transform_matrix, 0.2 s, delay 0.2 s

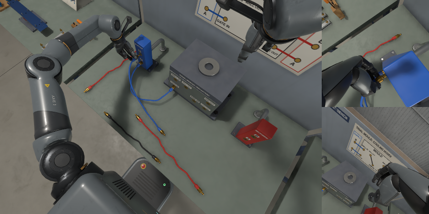R 591 5 553, 0 0 -100, 100 0 0, 30, tips 17 24 124, 26 70 125, 6 70 125, -13 40 67. L 596 473 142, 9 -71 -70, -1 -70 71, 11, tips 17 -34 123, 25 -62 125, 6 -62 124, -14 -43 56. Base. Camera 250 6 871, 27 21 -94, 62 -78 0
right matrix: 0.001 1.000 0.000 0.591 1.000 -0.001 0.000 0.005 0.000 0.000 -1.000 0.553; gripper: 0.030; thumb: 0.017 0.024 0.124; index: 0.026 0.070 0.125; middle: 0.006 0.070 0.125; ring: -0.013 0.040 0.067
left matrix: 0.996 -0.012 0.089 0.596 0.055 -0.703 -0.709 0.473 0.071 0.711 -0.699 0.142; gripper: 0.011; thumb: 0.017 -0.034 0.123; index: 0.025 -0.062 0.125; middle: 0.006 -0.062 0.124; ring: -0.014 -0.043 0.056
base: 0.000 0.000 0.000

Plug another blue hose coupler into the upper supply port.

right thumb: 0.017 0.023 0.124; index: 0.025 0.070 0.125; ring: -0.013 0.040 0.066
left matrix: 0.996 -0.012 0.088 0.607 0.054 -0.703 -0.709 0.474 0.071 0.711 -0.699 0.142; gripper: 0.000; thumb: 0.021 -0.066 0.108; index: 0.023 -0.043 0.117; middle: 0.006 -0.044 0.115
